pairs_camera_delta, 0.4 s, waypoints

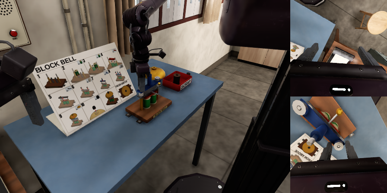R -17 -44 809, 0 83 56, 21 54 -81, 36. L -219 74 295, 0 83 56, -29 53 -79, 110. Base. Camera 1382, 0 -83 -56

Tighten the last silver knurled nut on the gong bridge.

R: position x=+0 y=+1 z=-1 rotation rx=-0.1 ry=-43.6 rz=-29.3 | L: position x=+0 y=+0 z=+0 rotation rx=-0.1 ry=+0.0 rz=+0.0 | base forward=+0 left=+0 turn_left=+0.0
